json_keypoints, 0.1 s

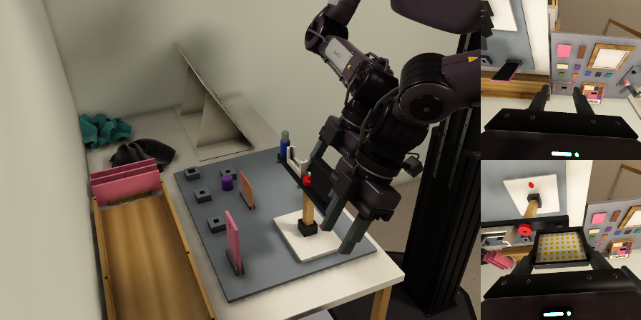R 420 123 242, 51 1 -86, 1 100 2, 92. L 495 299 268, 42 0 -91, 1 100 1, 48. Base. Camera 801 734 777, -26 -79 -56, -93 35 -6
{"right": {"points": [359.3, 121.3, 345.6, 419.4, 66.6, 241.1, 420.5, 178.4, 243.1]}, "left": {"points": [444.1, 298.5, 377.0, 495.2, 332.8, 268.4, 494.3, 264.4, 267.9]}, "base": [0.0, 0.0, 0.000]}

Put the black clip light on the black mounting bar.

{"right": {"points": [358.6, 122.5, 344.9, 418.2, 72.3, 240.5, 420.1, 174.0, 242.2]}, "left": {"points": [443.9, 298.8, 376.9, 494.9, 333.1, 268.3, 494.1, 264.7, 267.8]}, "base": [0.0, -0.1, 0.000]}
